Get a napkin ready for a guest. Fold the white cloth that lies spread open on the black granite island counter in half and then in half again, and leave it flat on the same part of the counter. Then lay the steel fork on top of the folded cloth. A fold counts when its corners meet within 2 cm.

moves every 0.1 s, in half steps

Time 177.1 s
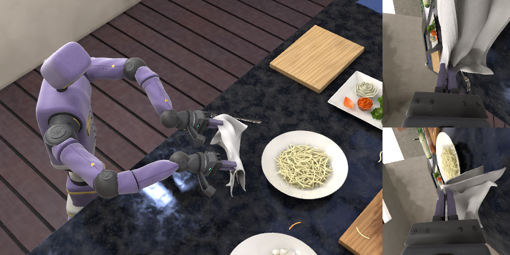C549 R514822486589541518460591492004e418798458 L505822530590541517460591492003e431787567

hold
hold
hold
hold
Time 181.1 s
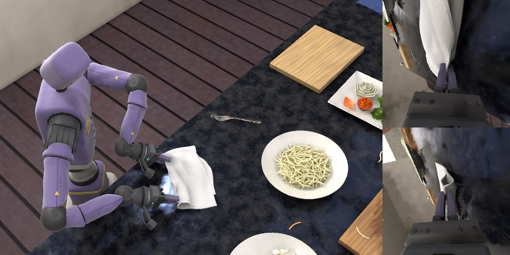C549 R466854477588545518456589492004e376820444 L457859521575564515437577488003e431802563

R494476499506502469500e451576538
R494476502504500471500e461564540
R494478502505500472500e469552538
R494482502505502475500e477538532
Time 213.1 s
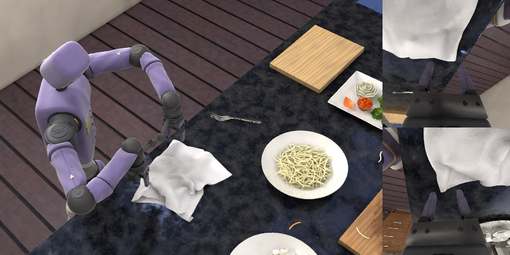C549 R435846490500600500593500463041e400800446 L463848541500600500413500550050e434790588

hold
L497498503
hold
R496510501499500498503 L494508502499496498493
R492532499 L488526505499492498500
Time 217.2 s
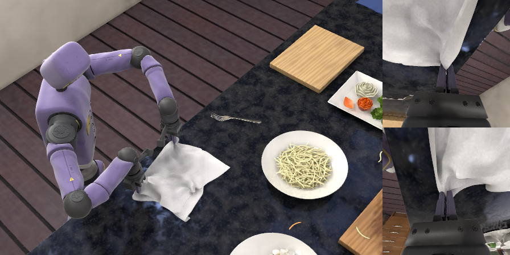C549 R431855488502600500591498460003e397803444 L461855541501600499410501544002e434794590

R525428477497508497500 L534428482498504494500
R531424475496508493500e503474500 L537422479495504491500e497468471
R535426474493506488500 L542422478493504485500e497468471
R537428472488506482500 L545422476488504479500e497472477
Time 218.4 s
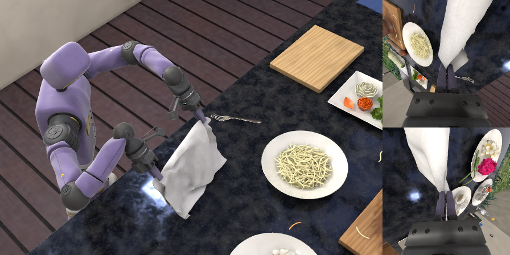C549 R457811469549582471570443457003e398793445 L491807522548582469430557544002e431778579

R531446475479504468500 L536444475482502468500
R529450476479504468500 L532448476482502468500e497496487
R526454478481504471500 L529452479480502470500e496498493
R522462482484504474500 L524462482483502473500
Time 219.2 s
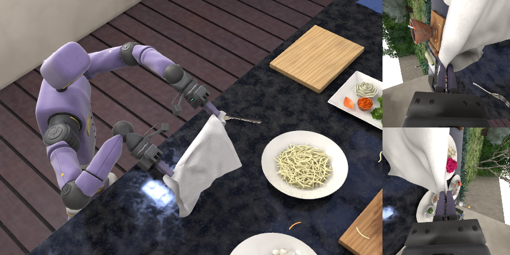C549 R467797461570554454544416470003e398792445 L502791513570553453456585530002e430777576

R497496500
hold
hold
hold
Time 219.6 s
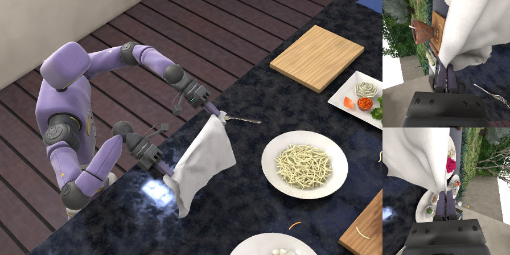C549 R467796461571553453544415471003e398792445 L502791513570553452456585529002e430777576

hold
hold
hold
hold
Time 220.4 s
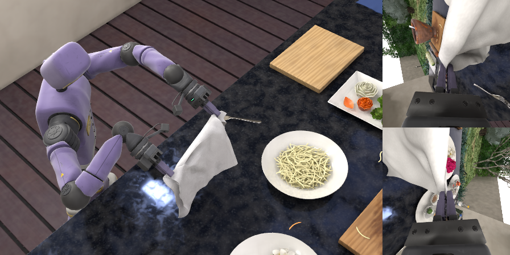C549 R467796461571553453544415471003e398792445 L502791513570553452456585529002e430777576

hold
hold
hold
hold
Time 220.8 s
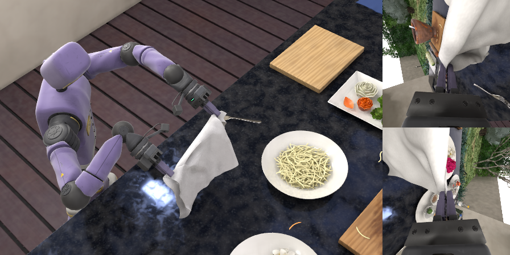C549 R467796461571553453544415471003e398792445 L502791513570553452456585529002e430777576

hold
hold
hold
hold
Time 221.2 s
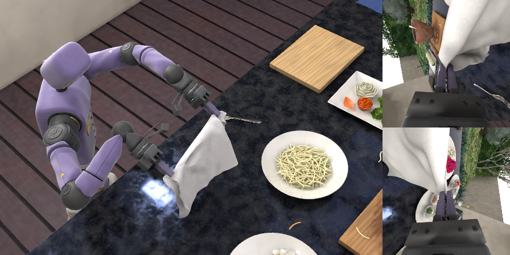C549 R467796461571553453544415471003e398792445 L502791513570553452456585529002e430777576

hold
hold
R476482515 L476486518
R461464525 L460476527
R492464506 L489476509
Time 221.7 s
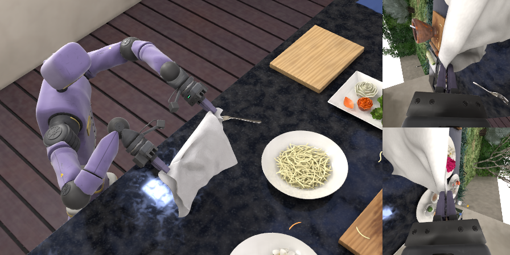C549 R463793463571553453544415471003e398791445 L499789516571552452456585529002e429774582

R533472480 L530480480500500500500
R520492483500502500500 L518498485
R476512512 L476518515
R465508524 L463512528
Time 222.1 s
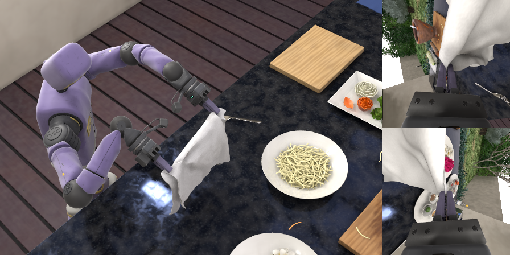C549 R465791461570553453544415470003e399790446 L501789514571553453456585529002e430775579

R499492506 L495496507
R526488484 L521492488
R520498483 L517500486
R503502495 L502500496
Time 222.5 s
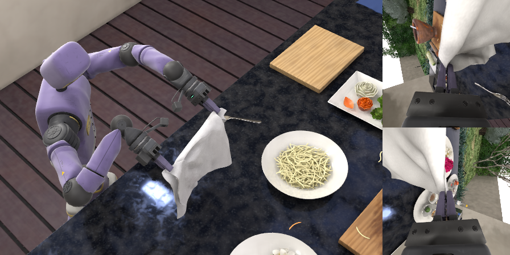C549 R467790460570553453544415470003e400790446 L503789513570553452456585529002e430777574

L492498506
hold
hold
hold
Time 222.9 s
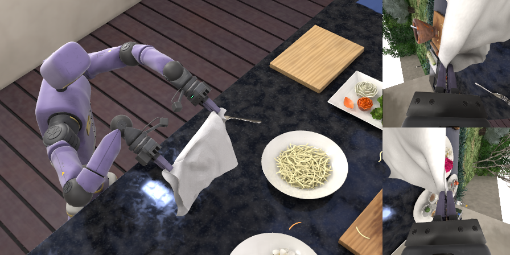C549 R466790461571553453544415470003e400790446 L502788513570553452456585529002e430777575

hold
hold
hold
hold
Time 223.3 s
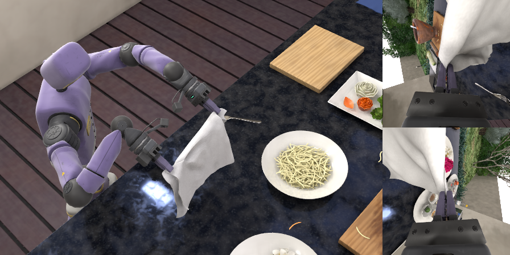C549 R467791461571553453544415470003e400790446 L502788513570553452456585529002e430777575

hold
hold
hold
hold
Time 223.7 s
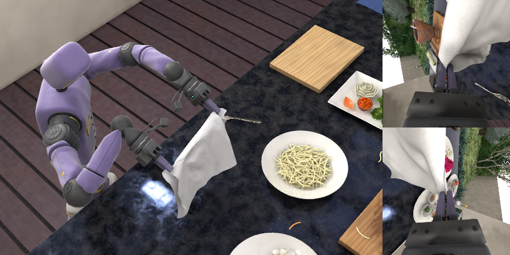C549 R467791461571553453544415470003e400790446 L502788513570553452456585529002e430777575

hold
hold
hold
hold
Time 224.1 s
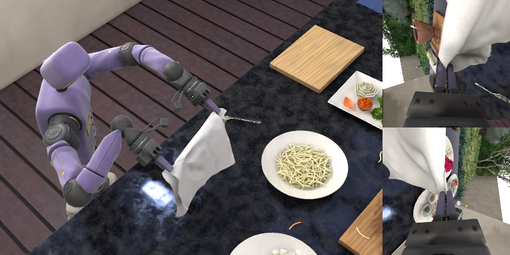C549 R467791461571553453544415470003e400790446 L502788513570553452456585529002e430777575

hold
hold
hold
hold
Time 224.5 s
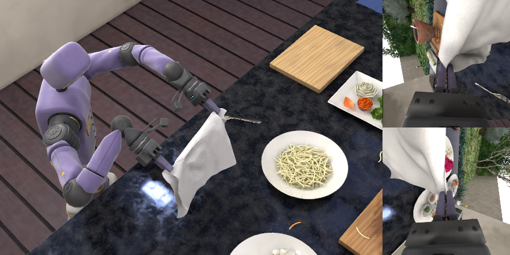C549 R467791461571553453544415470003e400790446 L502788513570553452456585529002e430777575

hold
hold
hold
hold
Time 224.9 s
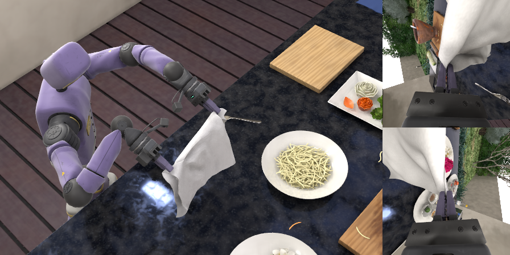C549 R467791461571553453544415470003e400790446 L502788513570553452456585529002e430777575

hold
hold
R514494504499496498500 L503500510499496498500
R532490504496490495500 L512500518496490495500
R549490506495484494500 L518500524496484493500
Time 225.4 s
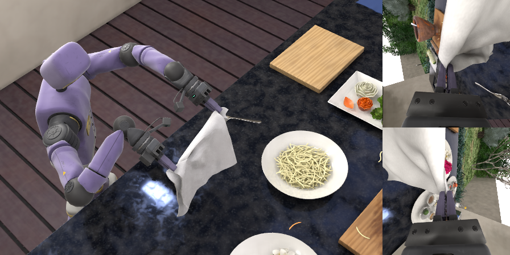C549 R470790461573551455543414473003e401790447 L504788515573551454456586527002e430777575

R559488508496482493500 L521500529496480493500e496498493
R563488510495480491500e519496510 L521500532495480491500
R566490511495476491500 L518502532497478490500
R568490514497474490500 L515506534498476491500
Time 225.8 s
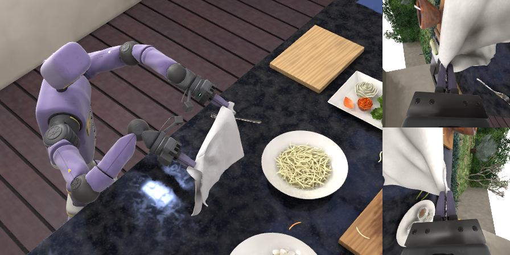C549 R485788462582546465543411482003e405790449 L510789521582545465459589517002e430776575

R567494515497474490500 L512506534496476493500
R561496517497476490500 L510508534496476493500
R557496518498478491500 L507512531499476493500
R548498517498480494500 L503512526501480494500
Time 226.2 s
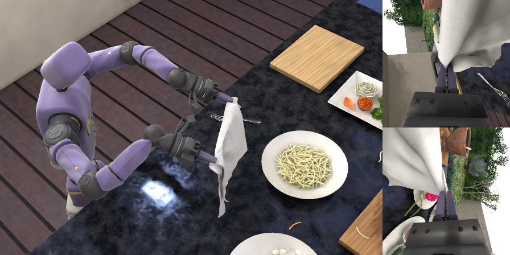C549 R500787465589541480540409491003e411790452 L514791527590539480461592508002e430776575

R538498515498482494500 L501512523499482496500
R527498514501486494500 L498510520499486498500
R520500512501490494500 L496506514499490498500
L495502509
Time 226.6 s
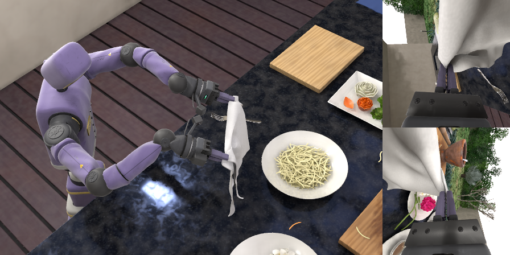C549 R508788467592538490537407495003e414791455 L515793530592537490463593504002e430777575

R499498506499498498500
L494500505
hold
hold
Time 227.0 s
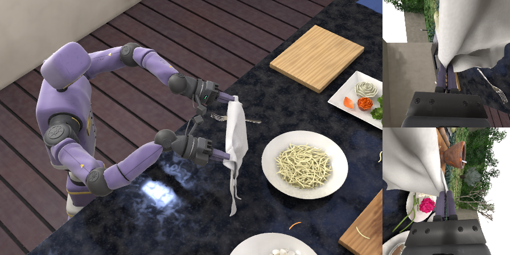C549 R508788468592537490537407496003e415791455 L515794531592537490463593503002e430777575

hold
L493500504
L491500505
hold
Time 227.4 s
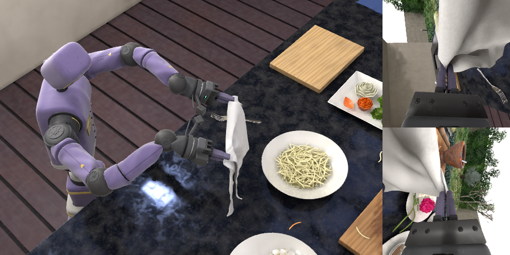C549 R508788468592537490537407496003e415791455 L515794531592537490463593504002e430777575

hold
hold
hold
hold
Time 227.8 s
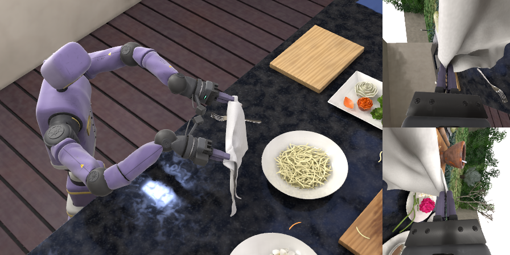C549 R508788468592537490537407496003e415791455 L515794531592537490463593504002e430777575

hold
hold
hold
hold
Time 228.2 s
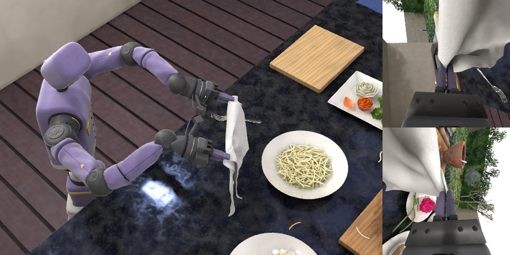C549 R508788468592537490537407496003e415791455 L515794531592537490463593504002e430777575

hold
R484512503501500504500 L481514505500500503500
R471528506501500507500 L467530507501500507500
R460538508500500510500 L456540510500500510500
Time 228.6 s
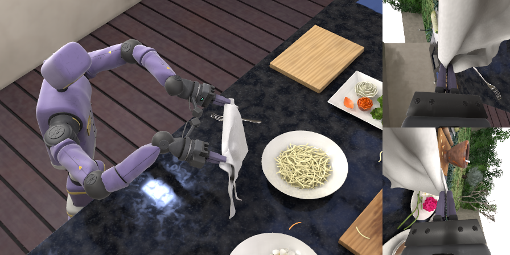C549 R504792468591540490540409495003e413792453 L511798531591540490460592504002e430776578

R452544508500500513500 L451544510501500514500
R446542511500500516500 L446542511503500516500e497492518
R442540512501500517500 L445540512501500517500
R439536511502500519500 L442534512501500517500
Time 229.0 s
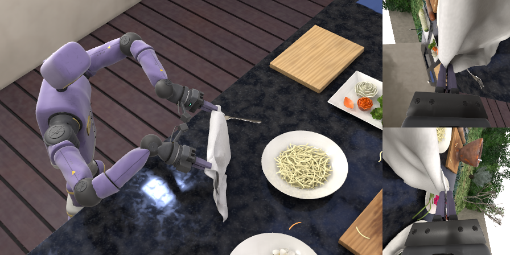C549 R493802470586551491550414494003e406794449 L500807533586550490450586505002e429773584

R439532511502502519500 L441532513502502519500
R439534511502502522500 L442532512502502522500
R439536511502502522500 L445532512502502522500
R441540510502502524500 L446536511502502524500
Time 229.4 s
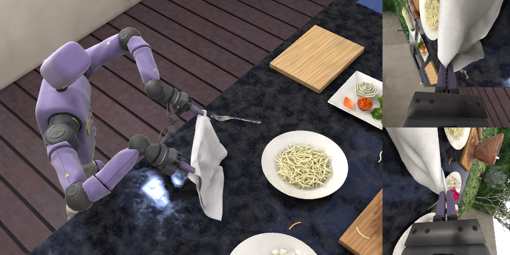C549 R480809472577563490563422492003e400795445 L488815535577563490438578508002e428772590

R444544510503502529500 L446540511504502527500
R446546511503502529500 L448544509504502527500e500502503
R446548511503502529500 L451544510503502529500
R445550509504502530500 L451544510504502530500
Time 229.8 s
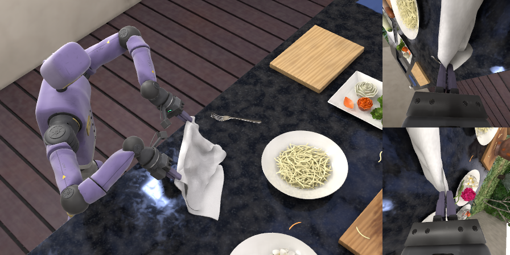C549 R468820474562578491577437489003e397796444 L477824537562578491423563511002e427772592

R446550511504502527500 L451544510504502530500
R446548511503502526500 L452544508503502526500
R448548509503502526500 L454544507503502523500
R448550509505502525500 L454544510503502523500
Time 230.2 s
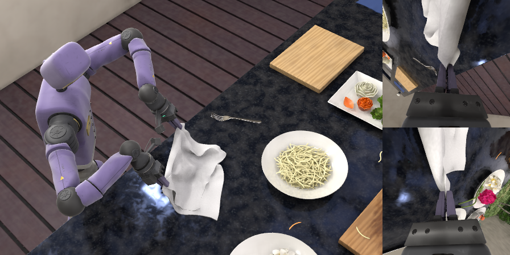C549 R457831476546589493588454486003e394798443 L467834538546588493413547514002e429776593

R449548511503502523500 L454544510503502523500
R449548511502504522500 L455544509504502520500
R451548510502504519500 L457544507502502519500
R452548508504502517500 L457542507502502519500
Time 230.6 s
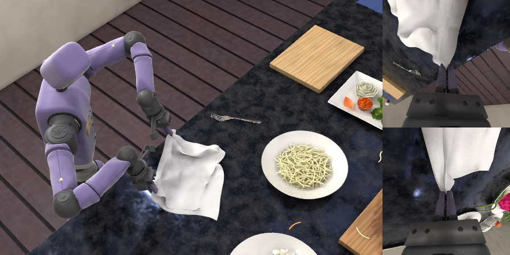C549 R447843477532595494593468483003e391799442 L458845539532595494407532516002e430780594

R452548508504502517500 L457542507502504519500e507520496
R452546508501502517500 L460542508503504516500e506516495
R455546509503502516500 L460542508503502516500
R460540508503502513500 L464536507503502513500
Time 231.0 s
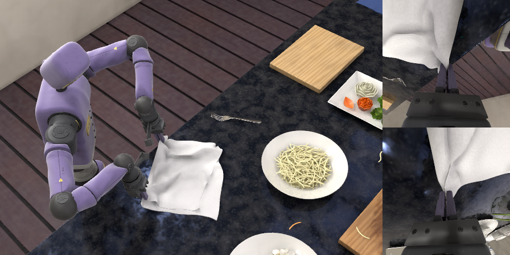C549 R437854479520598496596480481003e388801442 L449854541519598496404520519002e431784593

R467534507502502512500 L471530506502502512500
R473526504502502509500 L477524506501502507500
R480518504501502504500 L481518505501502504500
R487510503500500503500 L488510505
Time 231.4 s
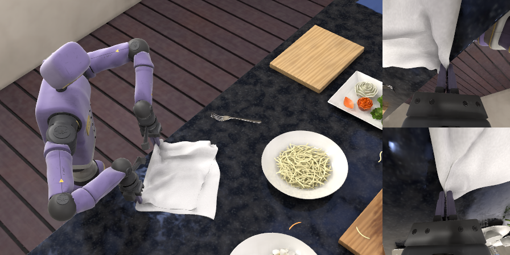C549 R432859480514599497597485479003e387801442 L445859541514599497403515520002e432787593

hold
L498498501
hold
hold
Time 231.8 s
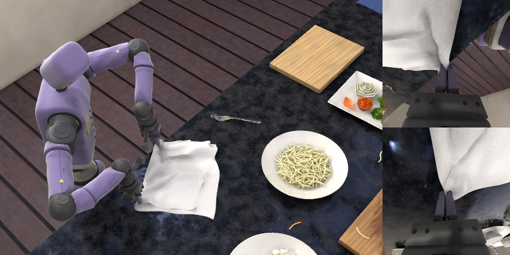C549 R432859480514599497597486480003e387802442 L445859541514599497403515520002e432788593

hold
L498498501
R500500503 L501498502
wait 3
R497500503500500500512 L497498503500500500515
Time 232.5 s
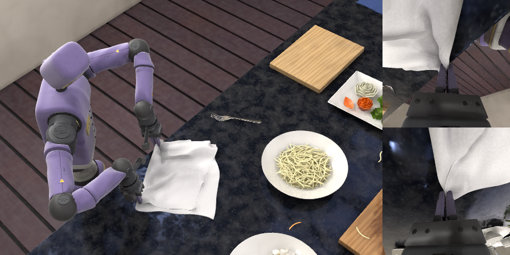C549 R432859480514599497597486480003e387802442 L445859541514599497403515520002e432788593

R497498503 L498498501500500500512
L498498501
R498498501
hold
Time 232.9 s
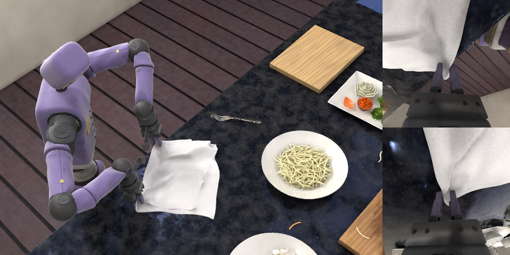C549 R432859480514599497597486480015e387802442 L445859541514599497403515520014e432788593

hold
R496496501498500501516 L494496502500500503516
R494492502501500504500 L493492504501500507500
R495478504502500509503 L494478502501500507512
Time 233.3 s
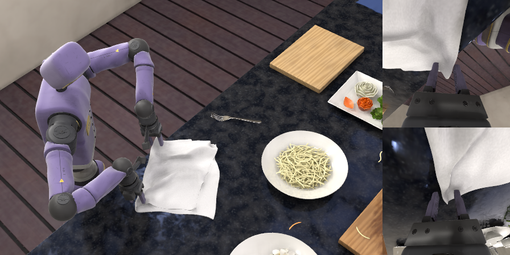C549 R432858480511599498597489480032e387801442 L445858541511599497403511521031e432787593

R503454500502500512500 L498454501501500507500
R523444499503504510500 L507444502502502506500
R548456499506512508500e547492510 L520456502505508503500
R562476500507520505500 L530474499508518501500
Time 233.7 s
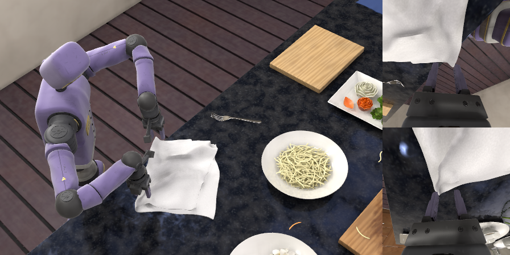C549 R439848479504600501596497473032e393800443 L448848541507600500404507525031e431783594

R557490500504530502500 L533490499509526498500
R545496501503536500500 L530498501507530496500
R535498502502536499500 L527498504507532496500
R530500501500538497500 L525498502506534495500
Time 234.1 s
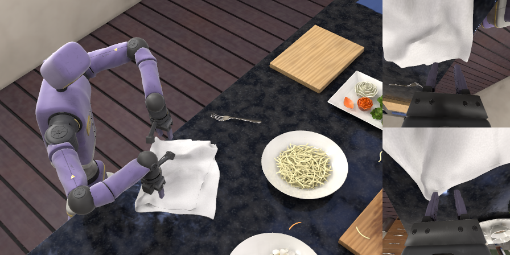C549 R450848479503600503586498449032e401800446 L455847541510599504412506548031e432784590

R527500501500538497500 L525498502508534494500e502498483
R525498502502536499500 L524498504508532494500e502498483
R523498502502536499500 L523498502505532493500
R520498502502538499500 L523500502505532493500
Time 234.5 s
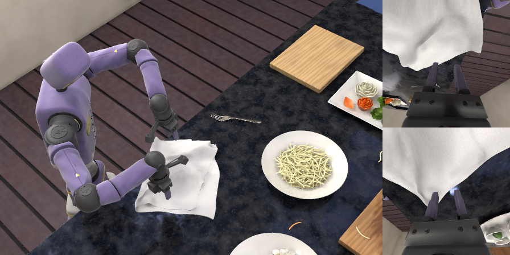C549 R456848479505600503568499426032e405800448 L461847541515599506428507569031e432784588

R518498503502538499500 L524500504505532493500
R518498503499536498500 L523498502506532492500
R518498503499536498500 L523498502506532492500
R517498502502536499500 L523498502505532493500
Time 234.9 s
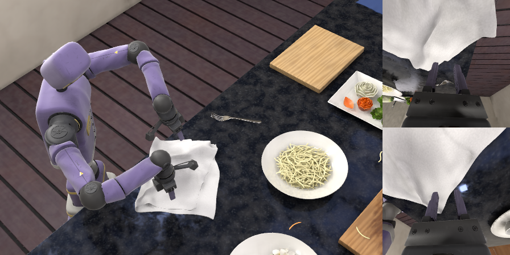C549 R460848479506600502544499410032e408801450 L467847541522597506448506585031e433785587

R516498500502538499500 L521498501504532492500
R515498503499538498500 L521498501505532491500
R514498504499536498500e519496513 L521498503505532491500
R513498503502536499500e519496513 L521498503504534492500
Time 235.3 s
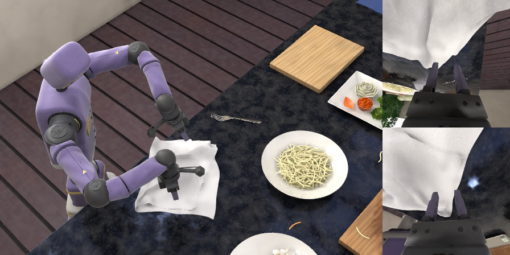C549 R464848479506600500516499401032e411800452 L473847541529596503472505596031e433786587

R514498501502536499500e515500511 L520498502504534492500
R514500501500536500500e516500513 L521498501505532491500
R513498503499536498500 L521498501504532489500
R510498502499536498500 L520498502502530490500
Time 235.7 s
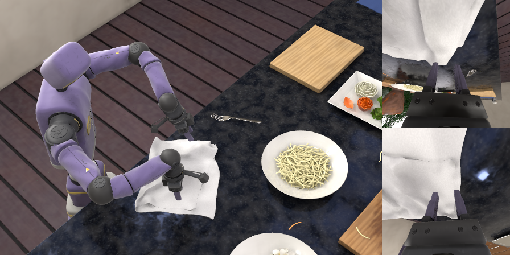C549 R468848479507600499487500401032e414800454 L478847540536593498497503600031e433787588

R510498502500532500500 L517498502504528492500
R507498502500526500500 L514498501502524493500
R504498502499520498500 L508498501501520494500
R501498502499514498500 L504498502502512496500
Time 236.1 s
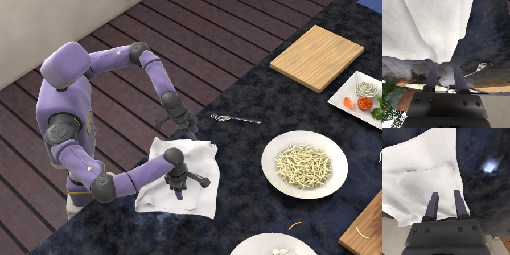C549 R470848479506600497469499405032e416800455 L482847540539592494514501599031e433788589

hold
hold
R497498503 L497498503
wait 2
R497496503
L497498503500502500500
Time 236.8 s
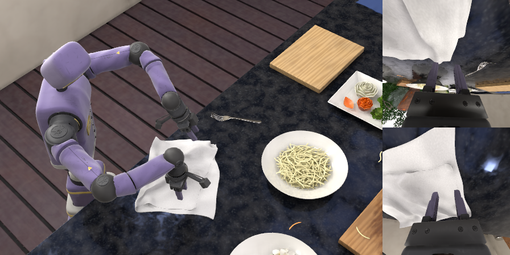C549 R470848479506600497468499405032e416800455 L482847540540592494515500599031e433788589

hold
hold
R507516502499490496500 L518514493497502490500
R517536502498480488503 L538528484495504478503e508528472
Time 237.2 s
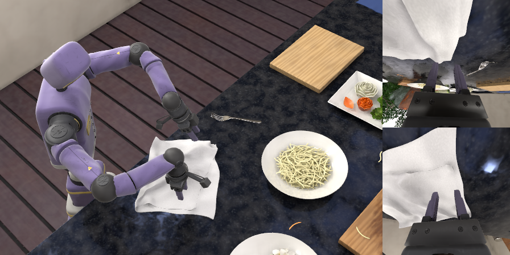C549 R471849479508600497471500404032e416801456 L484848540542590492516501599031e433790589

R518544500498482488500e505512506 L544538481496504480500e506534464
R516544500498488494496e510520512 L543542486499504486500
R511538501497492497500e511522514 L531542493499502493496
R504530502 L520536496
